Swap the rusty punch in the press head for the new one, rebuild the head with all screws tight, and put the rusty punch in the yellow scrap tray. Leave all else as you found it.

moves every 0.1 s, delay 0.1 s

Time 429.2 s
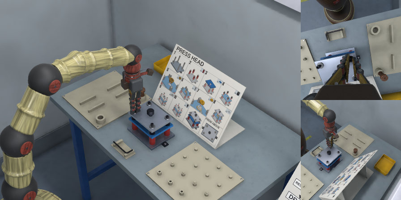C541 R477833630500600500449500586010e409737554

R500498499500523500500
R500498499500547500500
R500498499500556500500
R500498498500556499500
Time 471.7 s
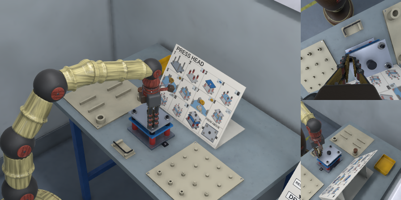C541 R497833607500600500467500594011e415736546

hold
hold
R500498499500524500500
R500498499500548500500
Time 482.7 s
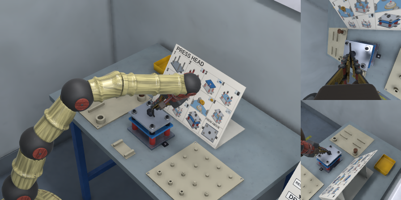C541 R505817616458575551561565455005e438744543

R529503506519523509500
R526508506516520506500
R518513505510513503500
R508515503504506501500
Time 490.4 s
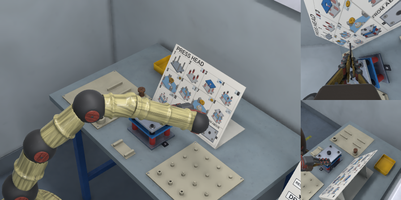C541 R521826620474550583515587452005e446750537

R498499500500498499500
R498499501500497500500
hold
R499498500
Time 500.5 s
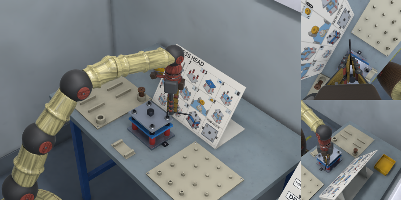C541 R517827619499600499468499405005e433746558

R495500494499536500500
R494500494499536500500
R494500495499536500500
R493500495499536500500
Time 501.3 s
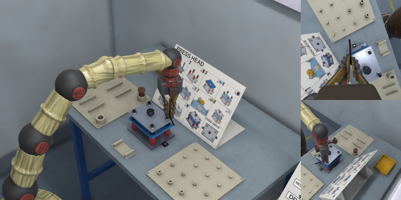C541 R514827616499600501402499478005e429743555

R494500499499522501500
R495500499499516500500
R496500499499514500500
R496500499499513501500
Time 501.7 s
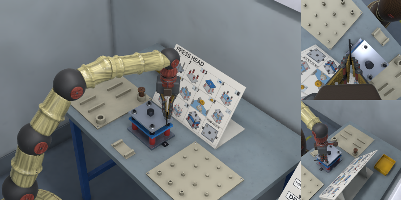C541 R513827616499600501400499509005e428742555

R496499499499511501500
R497499499499508501500
R497499499500507501500
R497499499500506500500
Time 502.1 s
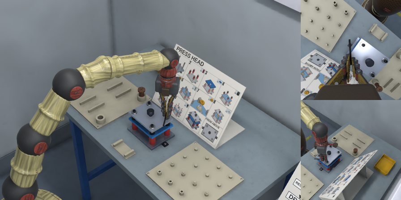C541 R512827616499600501402499521005e428742554

R497499499499506500500
R497499499499506501500
R497499499499507501500
R496499499500508500500
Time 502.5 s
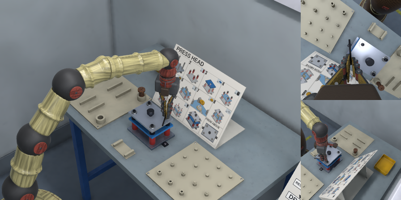C541 R512827616499600501403499525005e428742554

R496499499500508500500
R496499499500508501500
R496500500499508501500
R495500500499508501500
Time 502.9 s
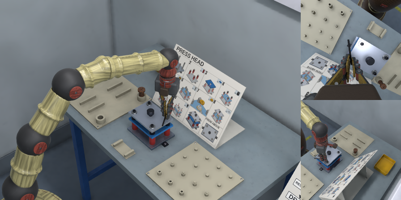C541 R512827616499600501405499531007e427741554

R495500500500508501500
R495500500500508501500
R494500500500508501500
R494500500500508501500
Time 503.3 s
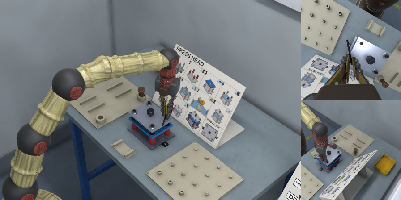C541 R512827616499600501407499536008e427741554

R494500501500509501500
R493500501500509501500
R493500501500511502500
R498498500500500500500
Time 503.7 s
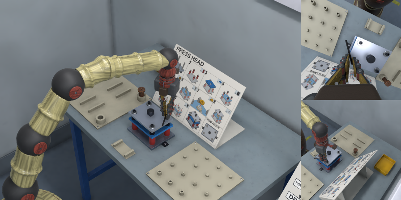C541 R512827616500600501409500541010e427741554

hold
hold
hold
hold
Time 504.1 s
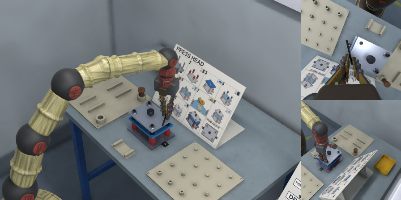C541 R512827616501600501407500538009e427741554

hold
R498499500500489501500
R498499500500477502500
R499499500500484502500
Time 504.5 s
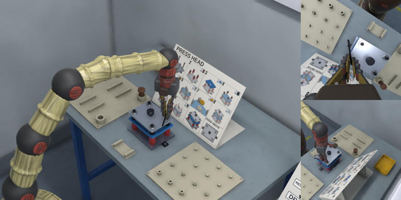C541 R512827616499600500403499524005e427741554

hold
hold
hold
R498497501499500500500
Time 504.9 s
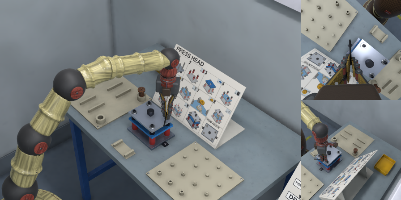C541 R512827616498600500401498517005e428742555

R498496501498499500500
R498493500
R498491500500500500500
R498492500
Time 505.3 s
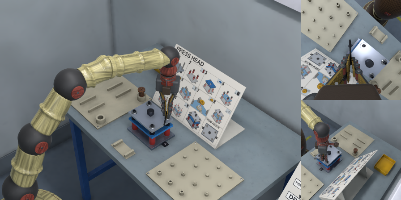C541 R512826616498600498401499516005e429742556

hold
hold
hold
hold
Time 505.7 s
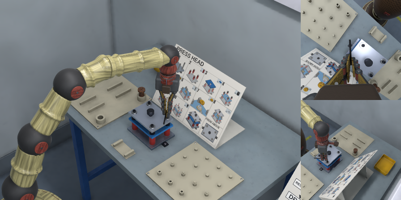C541 R512825616498600498401499516005e428742556

R501490499499483500500
R502483500498466500500
R498482503498460499500
R492486505498459499500
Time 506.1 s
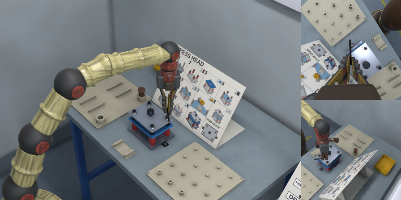C541 R513821616499600496401499484005e429743556

R488489508498459499500
R487492509498459499500
R485496509498459499500
R484498509498459499500
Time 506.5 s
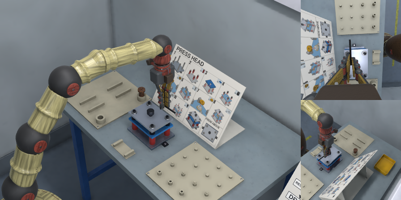C541 R508817620504600494429499429005e425741557

R483498510499459498500
R482498510500459498500
R482498510500459498500
R481498510500459498500
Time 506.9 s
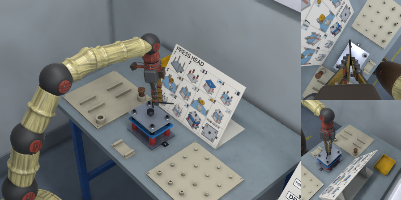C541 R501817624511599497483499401005e418737555

R480498510500460499500
R479498509501460499500
R480498508501459499500
R479498508501459498500
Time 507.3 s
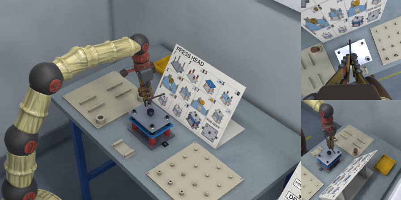C541 R492817629513599505543499410005e411734552

R478499508502459499500
R478501507502459499500
R480505505502459499500
R482508504502460500500
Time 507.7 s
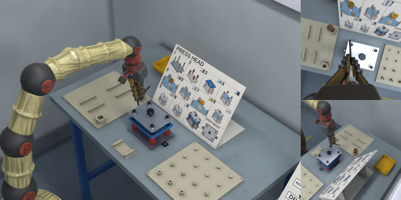C541 R483818632510599514587498451005e405731548

R487510502502466500500
R493511500502475500500
R496507499501487500500
R498502498
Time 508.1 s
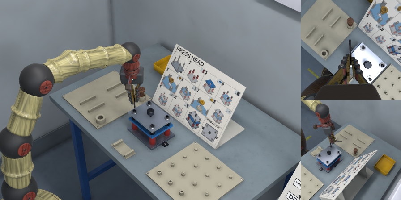C541 R478823633502598519600499494005e405731547

R499499498500499500500
hold
hold
hold
hold
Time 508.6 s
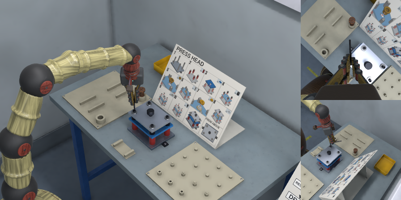C541 R478824633502598519600499496005e405731547

R500498499
R501498499
hold
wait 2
R499499498
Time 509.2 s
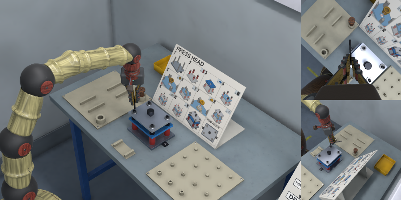C541 R478824633502598519600499496005e405731547

R499502498
R499503498
R499502498
R499501499
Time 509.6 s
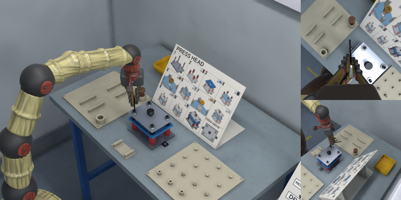C541 R478825633502598519600499496005e405731547

R499501499
R499501499500499500500
R498501499
hold
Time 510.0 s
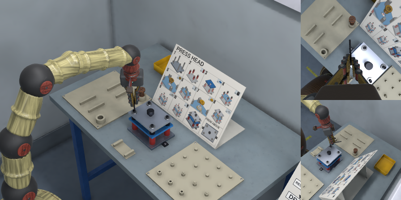C541 R478825633502598519600498497005e405731547

R498501498
hold
R499500497
R501500498499501500500
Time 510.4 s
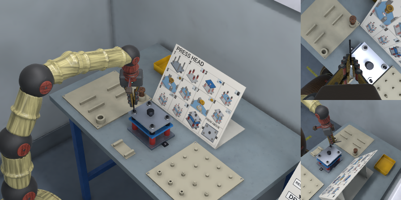C541 R477825633502598519600499497005e405731547

R501500499496502500500
R501501500493503501500
R502501501491503501500
R502502501491504501500
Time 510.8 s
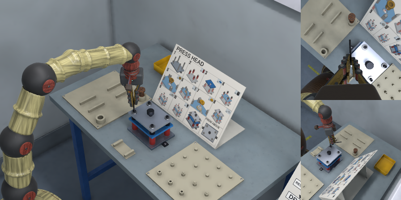C541 R477826633501599512600499493005e406732549

R501502500493505500500
R501501499496505500500
R501500499498505500500
R501500498
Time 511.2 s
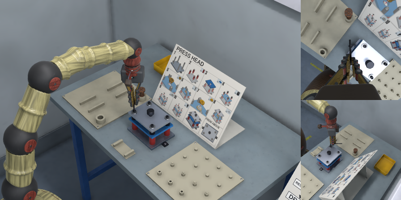C541 R478827634501600502599499486005e409735555

R500501498500498499500
hold
R500501498500498500500
hold
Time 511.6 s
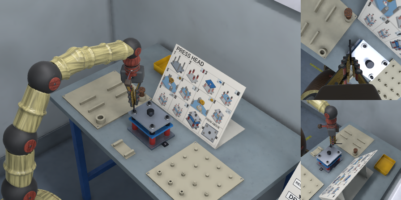C541 R478827634502600502599499487005e409735555

hold
R501501498500501500500
R501500498500506500500
R503499498500513499500
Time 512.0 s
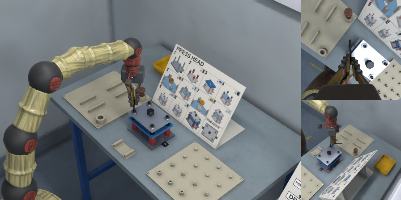C541 R478827634501600502599499486005e410735555

R504499497500522499500
R505499496500529500500
R505499495500533500500
R505499494500534499500
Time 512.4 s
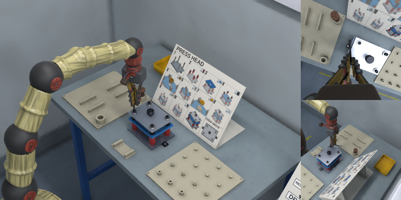C541 R479827634501600501588499453005e410735556

R504499494500534499500
R504499493500534499500
R503499493500535499500
R502499493500534499500
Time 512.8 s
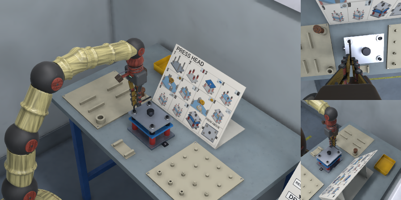C541 R481827632502600500556499417005e411735556

R502499493500531499500
R501499493500527499500
R500499494500521499500
R500499495500515499500
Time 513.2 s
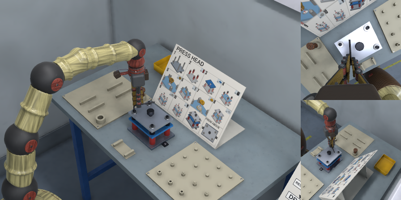C541 R482827631502600500518500402005e411735555

R500499495499513499500
R499498495499513499500
R499498495500513499500
R499498495500513499500
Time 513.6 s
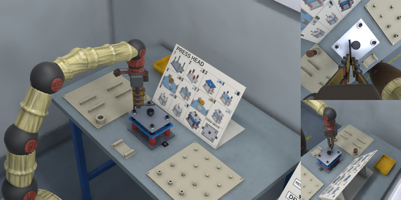C541 R482827630502600499501499400005e411735555

R499498495499513500500
R499498495499513500500
R499498495499513499500
R499498495499513499500
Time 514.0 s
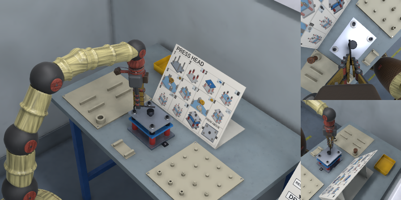C541 R482827629502600499484500401005e411735554

R499498496500513500500
R498498496500514500500
R498498496499514500500
R498498496499513500500
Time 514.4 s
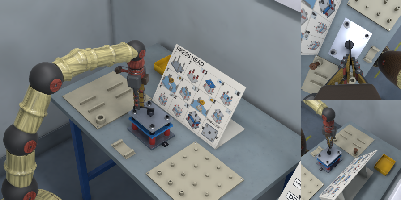C541 R482827628502600499467500406005e410735554

R498498496499510500500
R499498497500508500500
R499498497500506500500
R499498497500506500500
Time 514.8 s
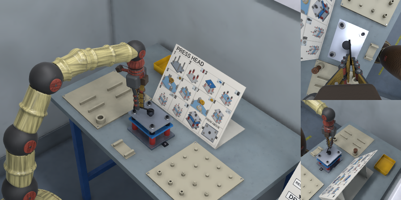C541 R482827628502600499457500410005e410735553

R499498497499506500500
R499498497499506500500
R499498497499506500500
R499498497500506500500
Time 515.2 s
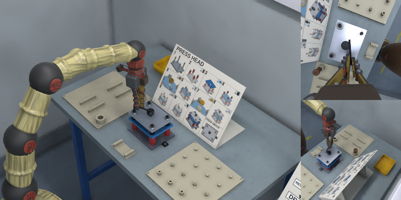C541 R482827627501600498452499412005e410735553

R499498497500506500500
R498498497500506500500
R498498497499506500500
R498498497499507500500
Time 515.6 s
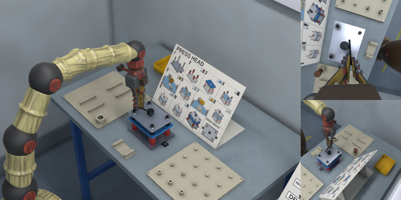C541 R482827627502600499448500415005e410735553

R498498497500509500500
R498498496500512500500
R498498496499514500500
R498498496499514500500
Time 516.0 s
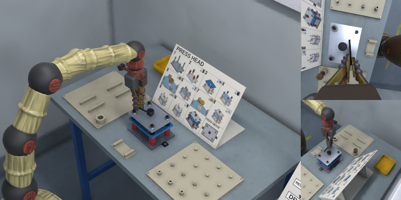C541 R481827627501600499438500422005e410734553

R497498496500514500500
R497498496500514500500
R497498497499514500500
R497498497499513501500
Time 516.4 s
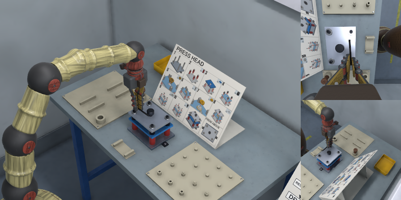C541 R481827626501600498425500433005e409734552

R497498497500513500500
R497498497500514500500
R497498497500511500500
R498498497499508501500
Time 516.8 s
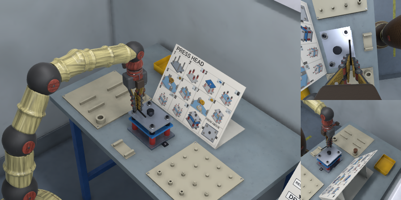C541 R480827626501600498416500446005e409734552

R498498497499507501500
R499498499500500500500
hold
hold
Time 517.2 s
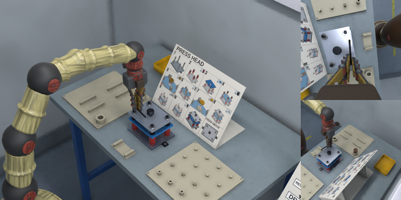C541 R480827626501600498416500445005e409734552

hold
hold
R500498499500494500500
R500498500499488501500
R500498499499490501500
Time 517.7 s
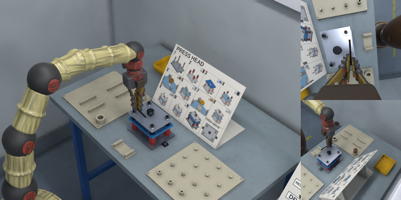C541 R480827626501600498418500443005e409734552

hold
hold
R499497499499500499500
R499496499
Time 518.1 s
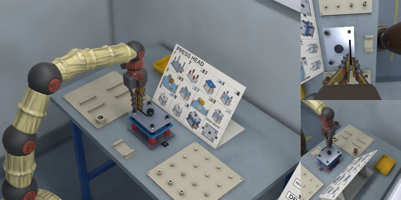C541 R480827626501600498423499436005e409734553

R499493499499500499500
R499491499
R499493499
R500497499
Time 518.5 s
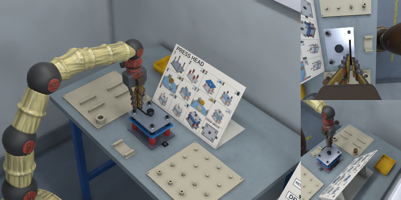C541 R480825626502600496423500436005e409734553

R500499499
hold
R500498499500497500500
R503494502499485499500
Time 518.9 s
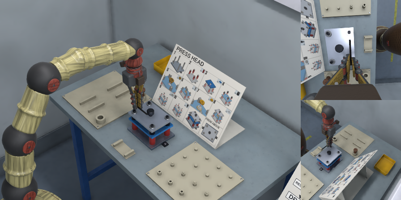C541 R480825626502600496423499436005e409734553

R507490507499472498500
R510491511499464498500
R512495513499462498500
R512497513499462497500
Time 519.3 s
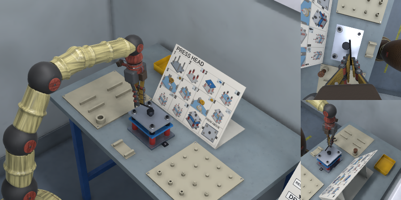C541 R483822629506600496451500413005e410735554

R511496513500461496500
R509497512500461497500
R509497512501462497500
R509498513501462497500
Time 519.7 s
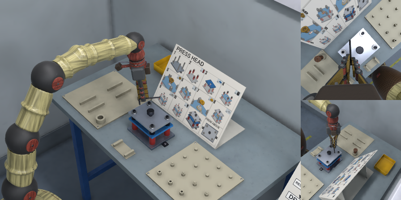C541 R488822635511599500507499400005e411736557

R508498512502461497500
R507498511502461497500
R507498510502461497500
R507499509503461498500
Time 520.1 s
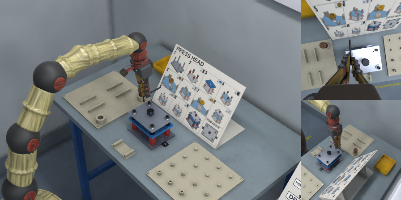C541 R491821641513599509561499421005e413737557

R506501509503462498500
R505503507503469499500
R504504504502477499500
R502502501501487499500
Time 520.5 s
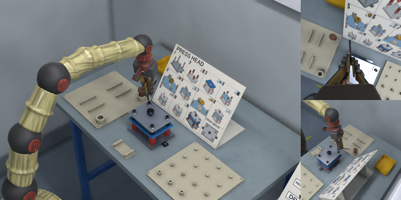C541 R494822646508598519593500463005e416738558

R500500500
R499499499
hold
hold
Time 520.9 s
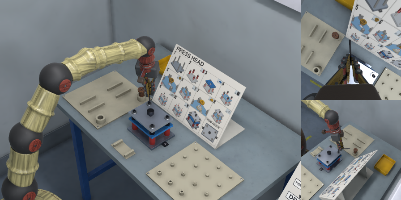C541 R494824646506598520597499474005e417739558

hold
R500501499
R500503499
R499503499500500501500
R499502499
